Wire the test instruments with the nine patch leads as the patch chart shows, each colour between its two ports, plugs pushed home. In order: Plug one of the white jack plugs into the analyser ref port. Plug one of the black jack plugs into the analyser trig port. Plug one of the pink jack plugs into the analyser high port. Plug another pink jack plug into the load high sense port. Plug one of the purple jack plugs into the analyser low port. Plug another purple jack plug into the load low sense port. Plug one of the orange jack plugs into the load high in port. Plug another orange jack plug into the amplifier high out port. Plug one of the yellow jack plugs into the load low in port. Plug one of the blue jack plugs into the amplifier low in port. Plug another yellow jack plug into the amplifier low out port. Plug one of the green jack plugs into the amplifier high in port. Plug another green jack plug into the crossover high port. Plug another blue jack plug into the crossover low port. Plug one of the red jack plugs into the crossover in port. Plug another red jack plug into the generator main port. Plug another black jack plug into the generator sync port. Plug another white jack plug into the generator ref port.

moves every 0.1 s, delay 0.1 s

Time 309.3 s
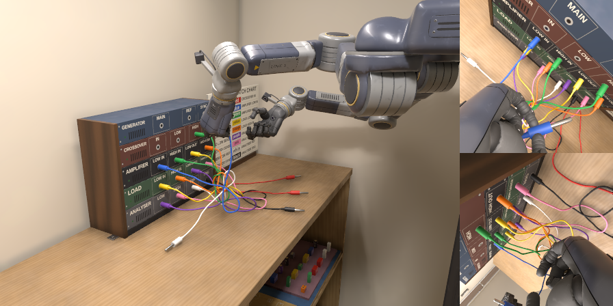C517 R516564533437475427471595493012t517528607i517566608m507544574r490541566l479539559e633563562 L495559495531551580565427521002t518466606i518443608m507455563r490457556l478458551e568509490

L485508511498485491500
L487511510498485491500
L489514510498484491500
L490516511498484492500e499505501
L490516511499486493500e495503500
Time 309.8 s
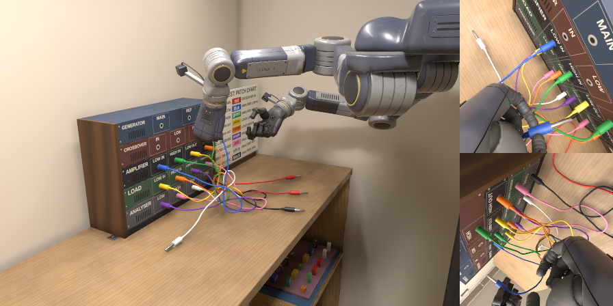C517 R516564533437475427471595493012t517528607i517566608m507544574r490541566l479539559e633563562 L487565502515550585541419541002t518466606i518443608m507455563r490457556l478458551e566512491

L489515511499488494500t502492496i502508496
L486513510499493496500t501493496i501507496
L483511510500497498500t501493497
L483510509
L485508507
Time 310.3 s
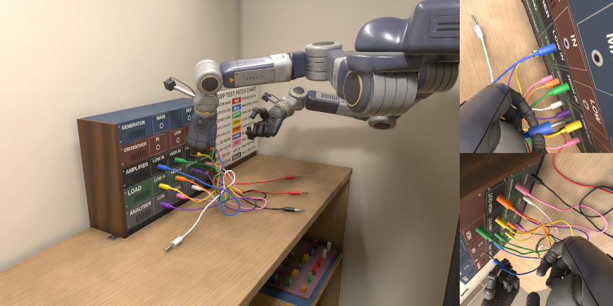C517 R516564533437475427471595493012t517528607i517566608m507544574r490541566l479539559e633563562 L479572509507551586528416547002t519466606i518443607m507455563r490457556l478458551e561515491

L492505503
hold
hold
hold
L500499499
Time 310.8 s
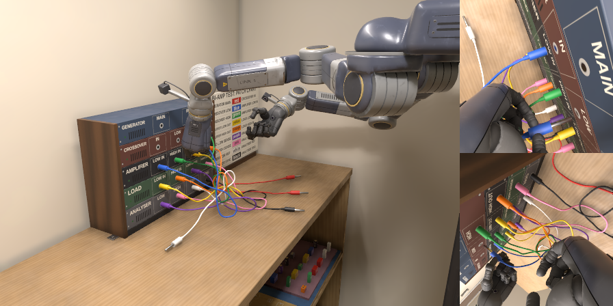C517 R516564533437475427471595493012t517528607i517566608m507544574r490541566l479539559e633563562 L475575511507550586528416547002t519466606i518443607m507455563r490457556l478458551e558517491

hold
hold
L499499498
L498498498
L496498498
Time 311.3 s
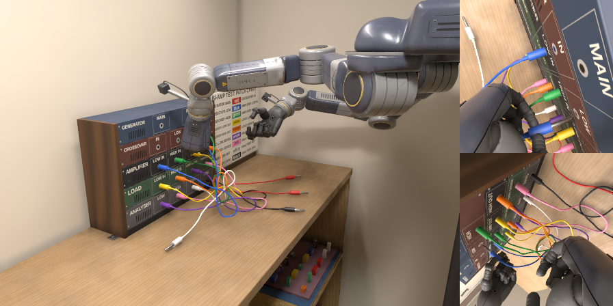C517 R516564533437475427471595493012t517528607i517566608m507544574r490541566l479539559e633563562 L475575511507550586528416547002t519466606i518443607m507455563r490457556l478458551e557517490

L495499499
L495499500
L496499501
L498499501
L498500501500499500500
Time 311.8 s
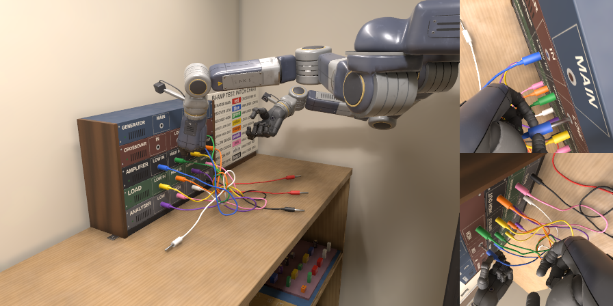C517 R516564533437475427471595493012t517528607i517566608m507544574r490541566l479539559e633563562 L472574512507550586528416547002t519466606i518443607m507455563r490457556l478458551e555517490

L498500501501497501500
L498499501502495503500
L498499501502494503500
L498499501502494503500
L498500501502494503500
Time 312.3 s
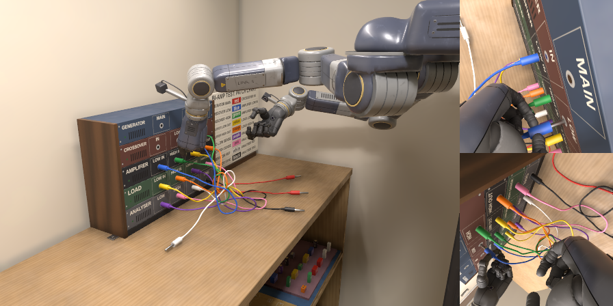C517 R516564533437475427471595493012t517528607i517566608m507544574r490541566l479539559e633563562 L471574513498549587527416547002t518466606i518443607m507455563r490457556l478458551e557518490

L497500501502495502500t501491496i502509496
Lt502489494i502510494e501498500
Lt502488494i502512493
L498499499500500501500t502486493i503513492
Lt502485492i503515491
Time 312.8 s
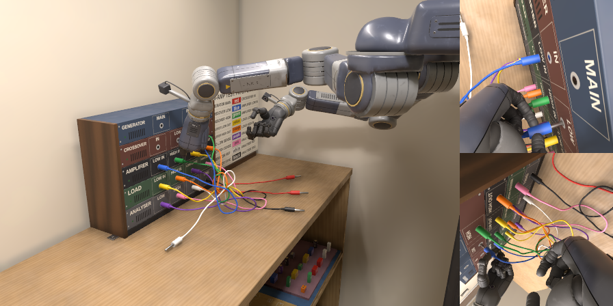C517 R516564533437475427471595493012t517528607i517566608m507544574r490541566l479539559e633563562 L470575513492547588527416547002t518466606i519443607m507455563r490457556l478458551e559518491

Lt502484491i503515490
L498499500t503484491
L497499502
L494498503
L491499504
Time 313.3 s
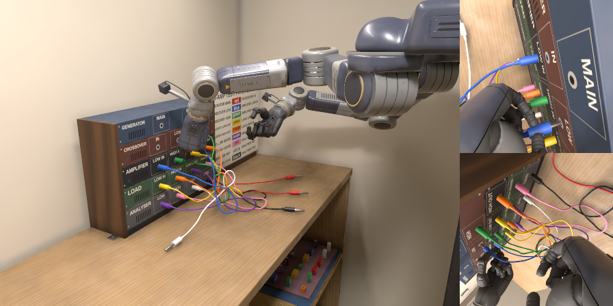C517 R516564533437475427471595493012t517528607i517566608m507544574r490541566l479539559e633563562 L469575514492547588527416547002t518465606i519443607m507455563r490457556l478458551e559518491

L490499505501501500500
L488498505
L487498506
L489499505500500501500
L491498503
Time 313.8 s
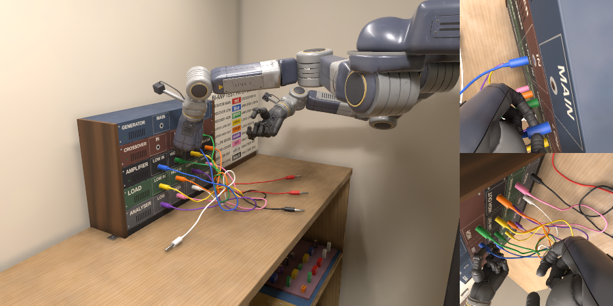C517 R516563533437475427471595493012t517528607i517566608m507544574r490541566l479539559e633563562 L466575516493547588527416547002t517465605i519442607m507455563r490457556l478458551e555519490

L492498503t502484492
hold
hold
hold
R499488499 L496499500
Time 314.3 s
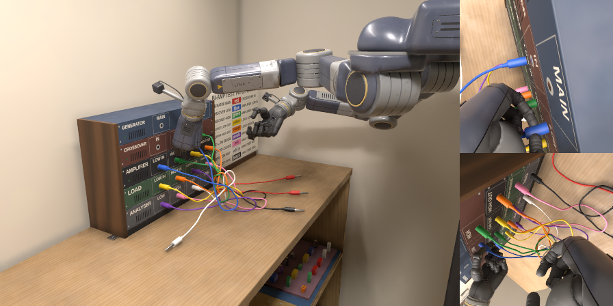C517 R516563533437475427471595493012t517528607i517566608m507544574r490541566l479539559e633563562 L465575516492547588527416547001t515465605i518442607m507455563r490457556l478458551e555519490

R500475499 L498499499t503489494i502513493
R508466497 L499499499t501496498i501505498
R518462494 Lt499501500i497500500
R528463491e521485507 Lt499502501i493499498
R536467489 L499498497t501504501i498497499
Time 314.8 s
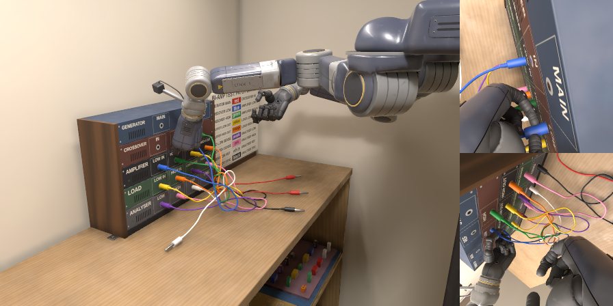C517 R520550532436475427471596493012t517528607i517566608m507544574r490541566l479539559e636557565 L465575517492546588527416547002t515465605i520441609m507455563r490457556l478458551e556519490

R540470488 L500492489t500505500i499496499
R541471488 L501483481500502501500t501506501i499494500m500501505r500502504l500500503e498490499
R540471488 L506471487500508504500t501503501i499496500m500502507l500501503e502485499
R537473489 L509462498500513507500t502501501m500502507r500502507l501502506e507482499
R529479491 L511458506501515509500m499500506r500500504e507481498
